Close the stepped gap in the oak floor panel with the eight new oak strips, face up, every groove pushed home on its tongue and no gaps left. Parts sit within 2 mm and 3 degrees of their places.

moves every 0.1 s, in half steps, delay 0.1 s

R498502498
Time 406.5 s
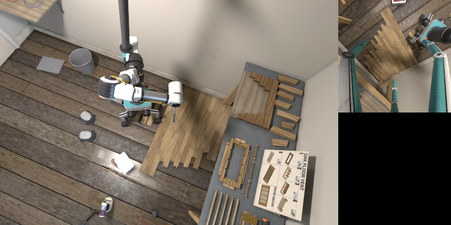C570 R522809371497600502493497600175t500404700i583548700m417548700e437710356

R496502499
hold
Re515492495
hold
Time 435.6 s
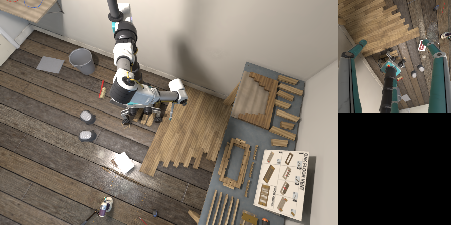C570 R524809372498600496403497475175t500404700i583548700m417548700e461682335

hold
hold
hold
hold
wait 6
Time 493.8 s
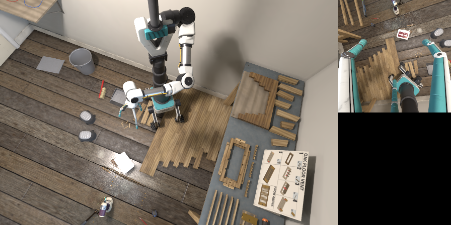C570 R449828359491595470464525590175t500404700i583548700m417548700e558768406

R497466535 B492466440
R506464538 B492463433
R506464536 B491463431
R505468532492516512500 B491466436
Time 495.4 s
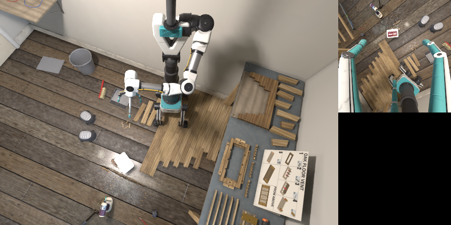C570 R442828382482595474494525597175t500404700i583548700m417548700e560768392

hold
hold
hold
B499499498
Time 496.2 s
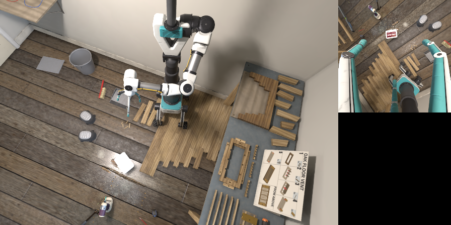C570 R439828384481595475499525597175t500404700i583548700m417548700e559768389

B470478432
R507470531 B470479432
R505470534 B473481437
B478485449
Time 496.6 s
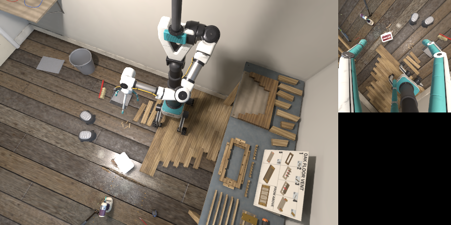C570 R434828390476595480517525595175t500404700i583548700m417548700e552768374

B485489465
B493495484
R497472542
hold
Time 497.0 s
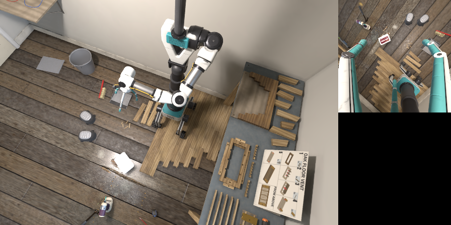C570 R432828393474595482525525593175t500404700i583548700m417548700e546768365

R495472542
R498472539
R500470537
hold
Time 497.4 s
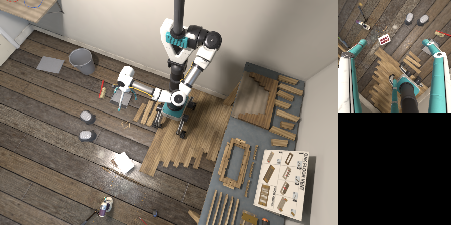C570 R430828394475595481525525594175t500404700i583548700m417548700e545768366

hold
R506470536
R505472534
R506474527501512514500
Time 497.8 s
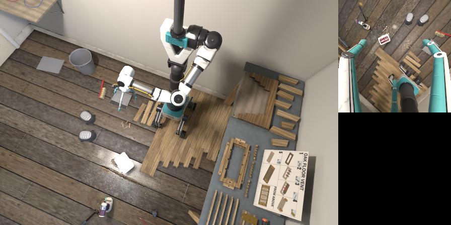C570 R430828394475595482525525594175t500404700i583548700m417548700e545768366

R507480515502510518500
R509486502503506522500
R510492490503502524500e443492539
R511498477506500527500e452492531
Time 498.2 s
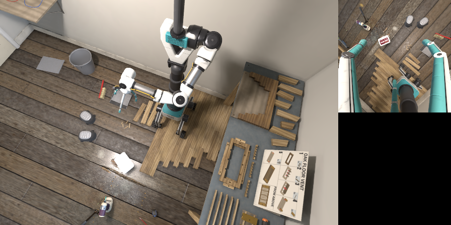C570 R430829391471594482522525594175t500404700i583548700m417548700e548769365

R514504462506496529500e462494523
R520508451507494531500e475500518
R528514439507490533500e483506514
R534516429508488535500e492508510
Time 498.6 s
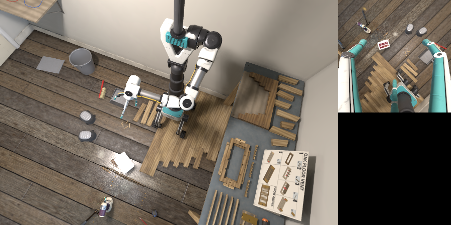C570 R431832380461590482511524596175t500404700i583548700m417548700e558771360

R544520419508486537500e503508503
R552522411510484539500e511508502
R561516415511484541500e516506499
R568506426511484541500e520504498
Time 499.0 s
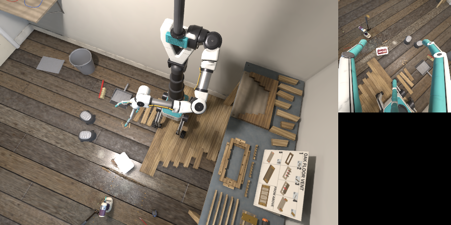C570 R437834366445581482497520598175t500404700i583548700m417548700e577774355

R577502430513486540500e526502498
R586494434513486542500e533500499
R593488439513488542500e539498500
R601482449515490542500e543496501
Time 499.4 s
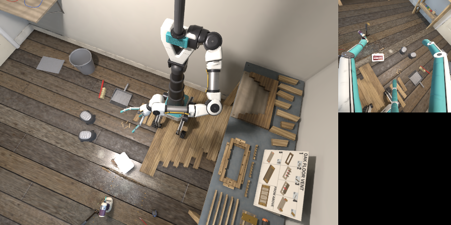C570 R448831355428567481485511598175t500404700i583548700m417548700e601774353

R606476462515492542500e544494503
R611468474517496539500e544492507
R607462485515500542500e540486506
R604452498515502542500e537488508
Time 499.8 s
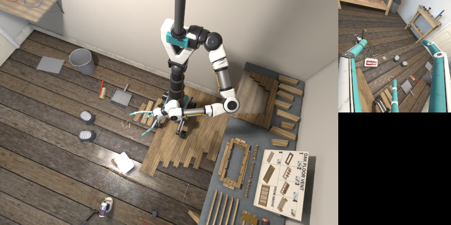C570 R465824349415550482478498598175t500404700i583548700m417548700e626768355

R601446511515504542500e533490511
R599438521516506537500
R596436528516508535500
R589434534514510534500
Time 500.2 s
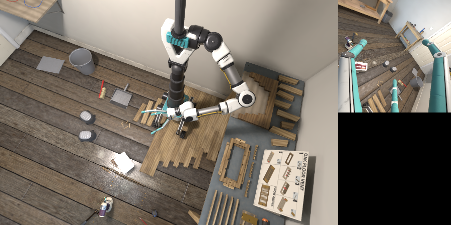C570 R482812351406532486480485597175t500404700i583548700m417548700e646759361

R581434535514510534500
R572434538513510532500
R563438535512510528500
R554442533510510527500
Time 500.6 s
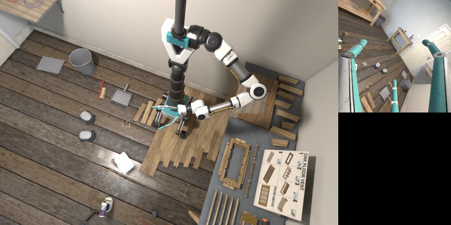C570 R497800358402519490485474595175t500404700i583548700m417548700e661750369

R545446529507510525500
R534452523505510523500e480536492
R524460517504508520500
R515470511
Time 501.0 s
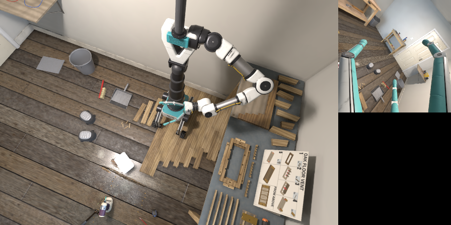C570 R505793363401511493490469594175t500404700i583548700m417548700e668744375

R506478509501506514500
hold
hold
hold
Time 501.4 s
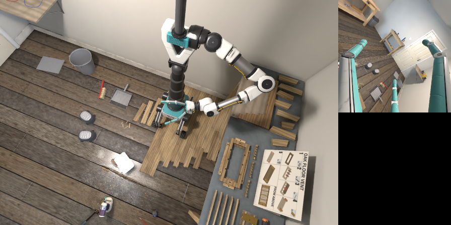C570 R507792363401510494491468594175t500404700i583548700m417548700e671743377

hold
R497486507503506512500
R506490511507504513500
R516496519513504513500
R531502528519502514500
R541504536526502517500
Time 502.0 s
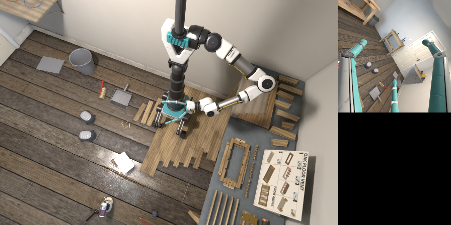C570 R509793364401510494490464593175t500404700i583548700m417548700e671742378

R554510541532498517500
R565512545539496518500
R576514547549490520500
R586514547556486521500
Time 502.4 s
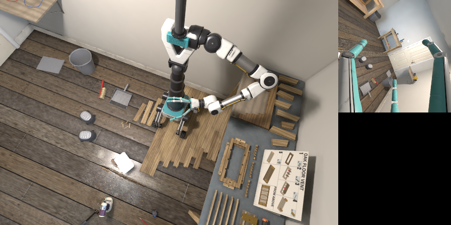C570 R518796372401509493490448584175t500404700i583548700m417548700e676740383

R596514547560482520500
R606512544561478517500
R615512538565472517500
R621510531568464514500
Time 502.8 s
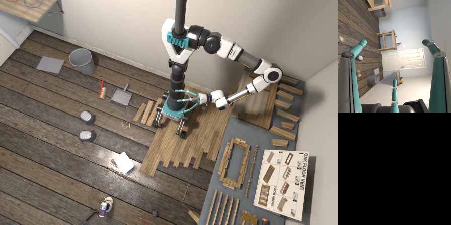C570 R534799381401505487488423563175t500404700i583548700m417548700e681734391

R627510521572458513500
R634506514570452511500
R639500509568450510500
R644494503561446509500
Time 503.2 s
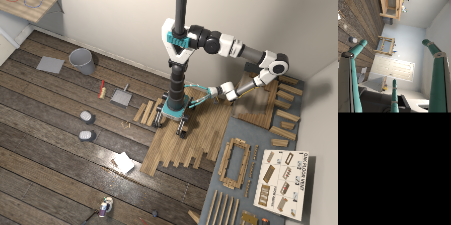C570 R555798387405508470482406530175t500404700i583548700m417548700e685722397

R651492500555446506500e490422490
R658492494548444504500e480418474
R665488488541444499500e469414462
R671482485536444494500e460410460
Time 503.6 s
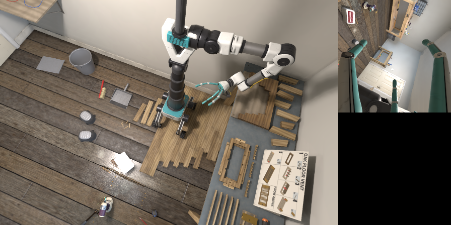C570 R580796386416519449478403501175t500404700i583548700m417548700e685706399

R653476487527448492500e459416460
R646472486520454489500e451422455
R640470484516458488500e447428452
R629466482510464488500e442436449
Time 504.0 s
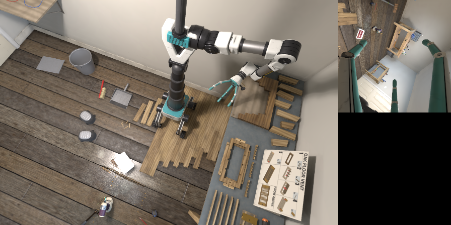C570 R607791382436534431472406480175t500404700i583548700m417548700e677692391

R619466482507470486500e438442448
R607466485503476485500e439448448
R595466483501480485500e440454450
R582470484499484488500e443460455
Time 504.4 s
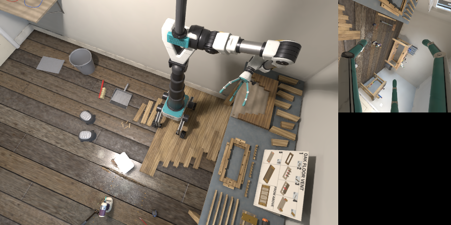C570 R626783378454542422467410472175t500404700i583548700m417548700e669684383

R571476487500488490500e446464459
R559482491500492492500e452468467
R550490495501496494500e457470473
R540496497e465474479
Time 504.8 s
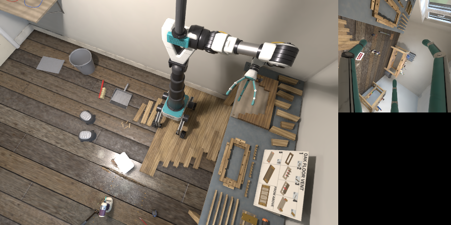C570 R635776374464544417462413470175t500404700i583548700m417548700e662681377

hold
R527508502502502502500
hold
hold
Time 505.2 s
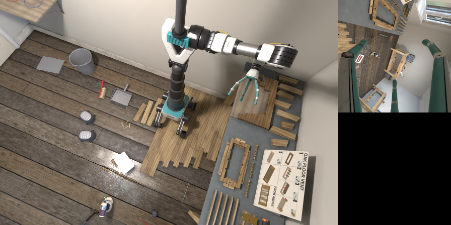C570 R637774373466544417460413471175t500404700i583548700m417548700e661680375

hold
R530516506504502501500
R537522512508504498500
R552532523513504495500e477492480
R570544538520506489500e476504473
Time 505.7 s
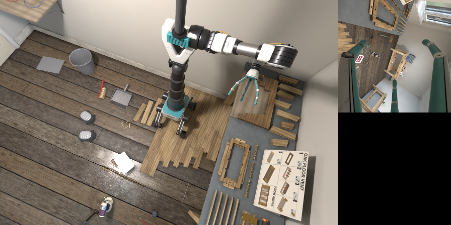C570 R638775374467544417460414470175t500404700i583548700m417548700e661681375

R589554552527506484500e476516466
R606560565534508478500e478526466
R624560579540510475500e479532460
R639558593545512472500e478540458
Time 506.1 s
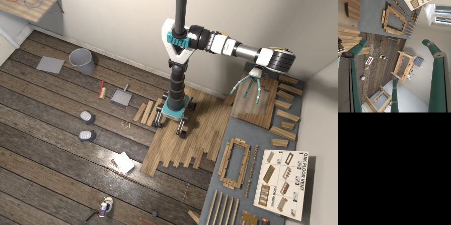C570 R647782382470557424452422461175t500404700i583548700m417548700e661686372

R652550604548514469500e481548459
R664536612550514469500e484552463
R670520614552516468500e487554470
R672504614552518468500e487556470
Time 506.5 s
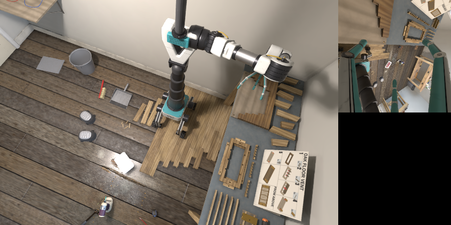C570 R667793400478579443438443446175t500404700i583548700m417548700e662697368

R669488606550518469500e488554474
R663474598549518471500e489550478
R654464585545518474500e490542482
R640460570540518479500e494534489
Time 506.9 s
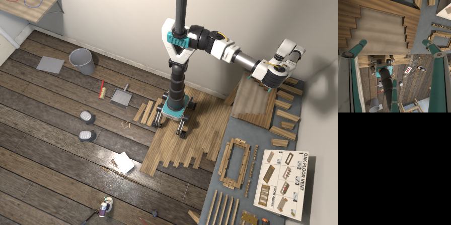C570 R691794421491595469427473438175t500404700i583548700m417548700e664709367

R625460555535516482500e491528488
R605466539528514486500e489520486
R585474524522512489500e486514485
R565484508
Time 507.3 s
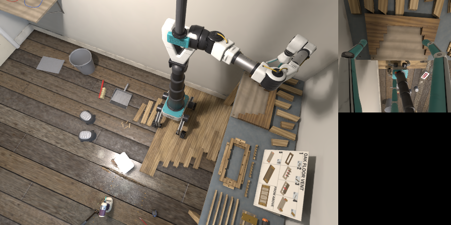C570 R708788435501599489421494439175t500404700i583548700m417548700e666716368

hold
R537498492504508501500
hold
hold
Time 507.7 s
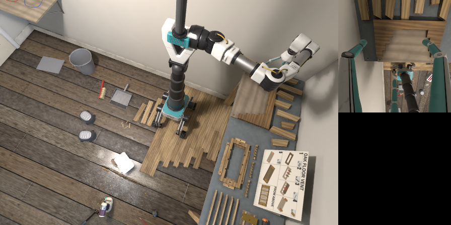C570 R713785438505600494420500440175t500404700i583548700m417548700e666718368

hold
R529502494 B500498500
B500488500
B500474499
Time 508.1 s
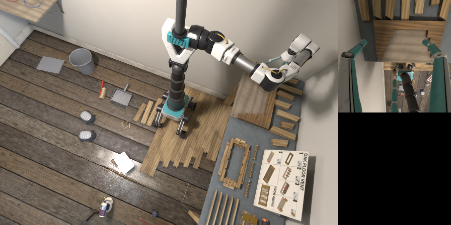C570 R713785438505600494420501440175t500404700i583548700m417548700e666718368

R539506490 B500463498
R542508487 B500456496
R546508484 B502453496
R553508482
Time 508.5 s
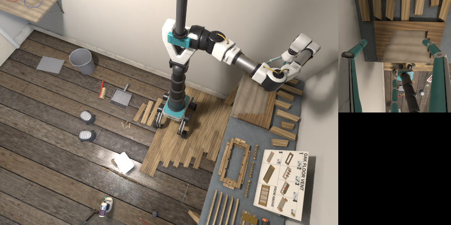C570 R713785438506600494420501440175t500404700i583548700m417548700e669718367

R565506471
R591508468506508507500
R615510454506510509500
R618504433
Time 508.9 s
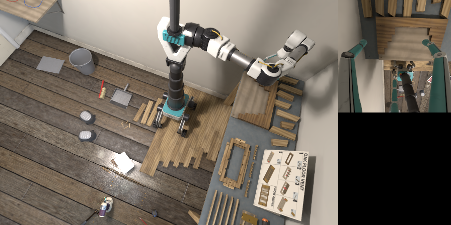C570 R709785444507600493421502439175t500404700i583548700m417548700e671718370

R609498411508514507500
R603498402505518505500
R605506448
R600518501496512509500
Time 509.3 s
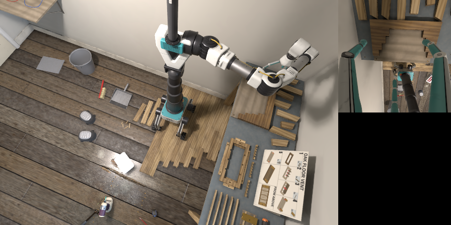C570 R709784434506600498422504437175t500404700i583548699m417548700e669718368

R596504461499518506500
R607510372
R566500379
R557500416503516503500 B504502499
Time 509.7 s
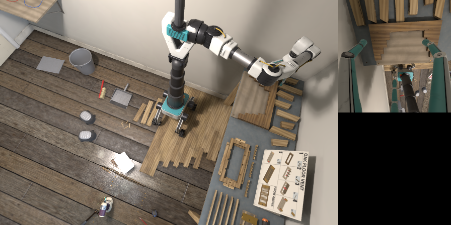C570 R714786429504600494415500447175t500404700i583548700m417548700e663718363

hold
hold
R519470455
R549498442
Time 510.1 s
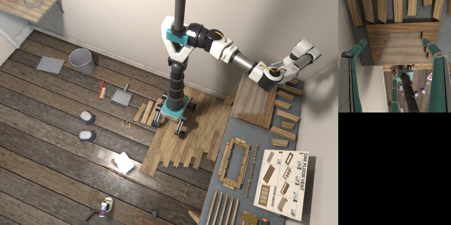C570 R715786428504600492416499446175t500404700i583548699m417548700e662717363

R539492502504506501500
R528492516502506502500 B490499498
R519494512502506502500 B476496501
R521500493 B461494505
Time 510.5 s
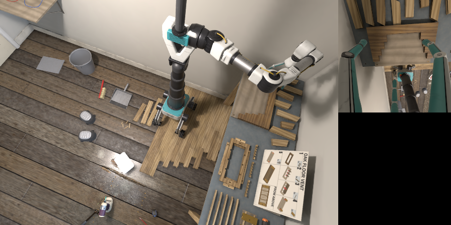C570 R715786427504600493415500447175t500404700i583548699m417548700e662717364

R530502479 B457493507
R546506476 B462493507
B478495504
R565504478
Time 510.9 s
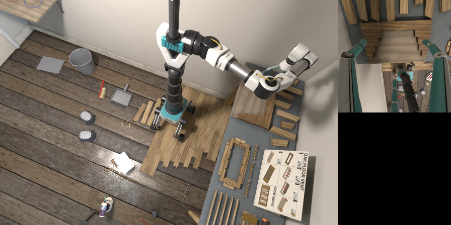C570 R705785418505600493417501445175t500404700i583548699m417548700e659717351

R563500478
hold
hold
hold
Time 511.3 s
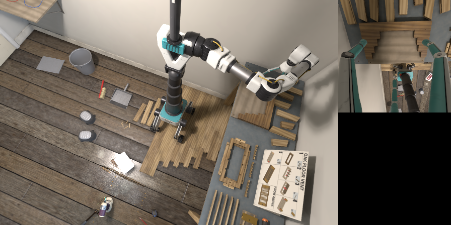C570 R707786417505600493417500444175t500404700i583548699m417548700e659717350

hold
hold
R561500470
hold
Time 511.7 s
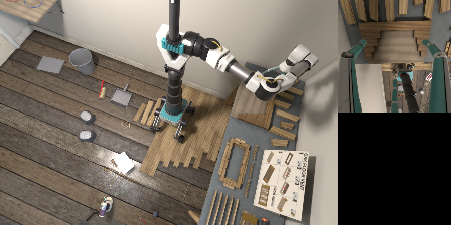C570 R706786417505600493417500444175t500404700i583548699m417548700e659717350

R561498470
R561498470
Re472494473
R559500469 B500500500
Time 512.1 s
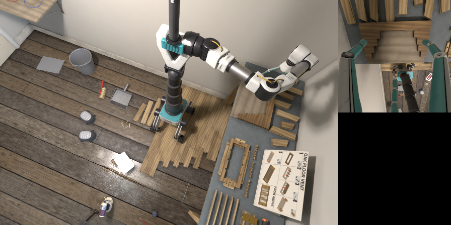C570 R706786417505600493417500444175t500404700i583548699m417548700e659717350

hold
B497501497
B487504487
B473509470
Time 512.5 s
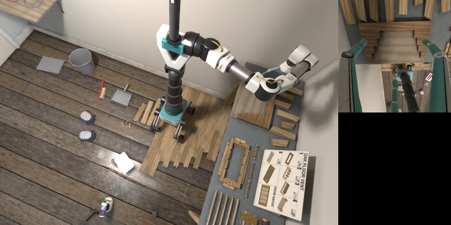C570 R707786416505600493417500444175t500404700i583548699m417548700e658718350

B459515454
B450521438
R537494465 B451529423
R516484488 B458526427
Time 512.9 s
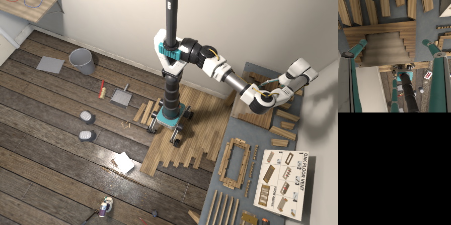C570 R697788386503600493412499452175t500404700i583548699m417548700e639717326

R518492515 B460519444
R524506509500506502500 B467512464
R528510488503506503500 B481504484
R535510484
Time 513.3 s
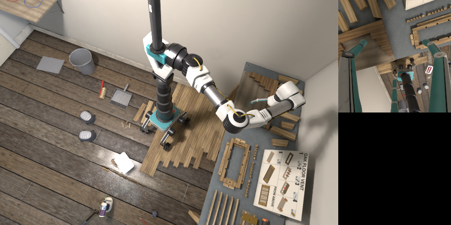C570 R670785353503600492405501468175t500404700i583548699m417548700e606717301

R544506484
R540502479
R532496470
hold
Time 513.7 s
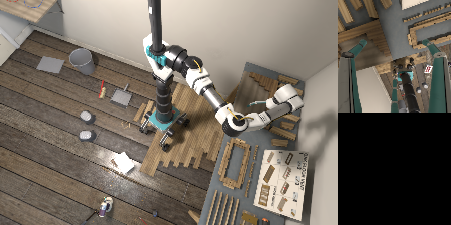C570 R670787351502600492405500468175t500404700i583548699m417548700e605717299

R527498482
R526500488
R524502487
R524502487
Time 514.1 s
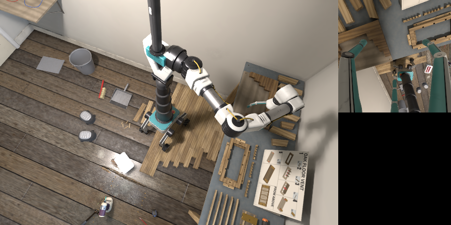C570 R670786351502600492405500469175t500404700i583548699m417548700e604717299

hold
R526502486
hold
R528500479 B497500497
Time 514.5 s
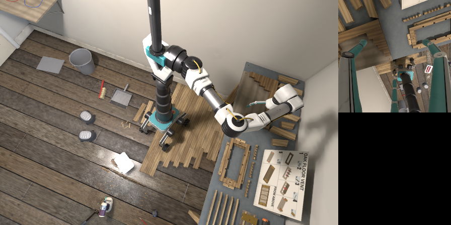C570 R669786351502600492405500469175t500404700i583548699m417548700e604717299

B489502485
B476505468
B464508451
R517498476 B454510439
